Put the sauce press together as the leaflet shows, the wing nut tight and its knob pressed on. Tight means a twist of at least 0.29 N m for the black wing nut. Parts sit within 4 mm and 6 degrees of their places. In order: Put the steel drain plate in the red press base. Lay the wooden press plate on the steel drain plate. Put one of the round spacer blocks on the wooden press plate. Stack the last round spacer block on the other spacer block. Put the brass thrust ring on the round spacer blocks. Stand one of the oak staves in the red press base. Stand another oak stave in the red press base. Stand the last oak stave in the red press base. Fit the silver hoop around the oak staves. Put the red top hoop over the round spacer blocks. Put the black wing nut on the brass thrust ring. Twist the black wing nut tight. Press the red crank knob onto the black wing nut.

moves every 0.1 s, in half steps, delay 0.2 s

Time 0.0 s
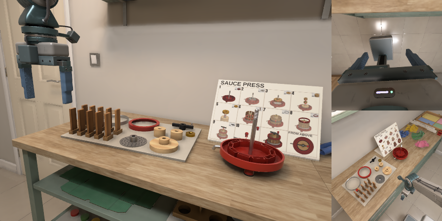C514 R429526367500600500594500466110e379423310

hold
R491498508
R476496521500498500483
R458496537500494500500
R443494550500492500477
R434494558500490500500
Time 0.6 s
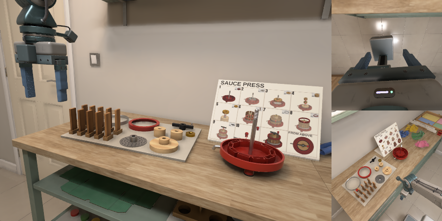C514 R426526370500600500595500467093e378423310

R428492562500488500481
R426488562500488500500
R425486559500490500500
R426486557502490501500
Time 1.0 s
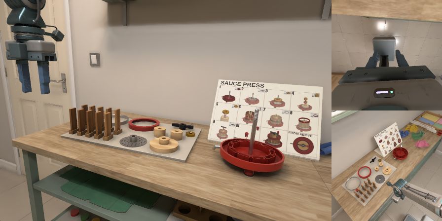C514 R411524383501600500597499475051e377424313

R432488553501490503500
R444490542499492502500
R460494531
R477498518
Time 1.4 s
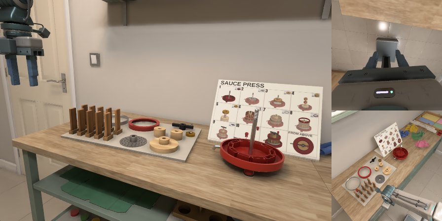C514 R396521395500600500598500482051e375424318

R491500508
R499500504
hold
hold
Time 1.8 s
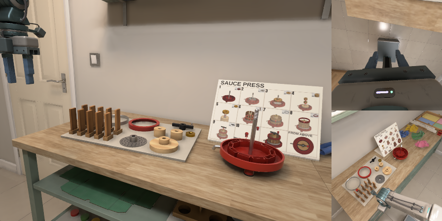C514 R392521398500600500599500483051e374425321

hold
B497500495
B488500482
B476501463
R502498494 B465502447
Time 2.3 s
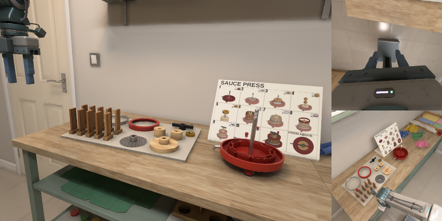C514 R392521398500600500599500483051e374425320

B458502437
B456503435
B457503436
B462502444
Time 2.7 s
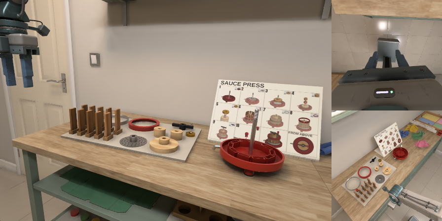C514 R402521381500600500595500469051e373425307

B471501459
B482501475
R501502504 B495500489
B506500491
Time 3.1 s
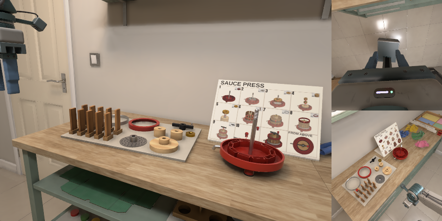C514 R411520359500600500589500454051e370425291

B516500481
B525499464
B534499449
B541498439
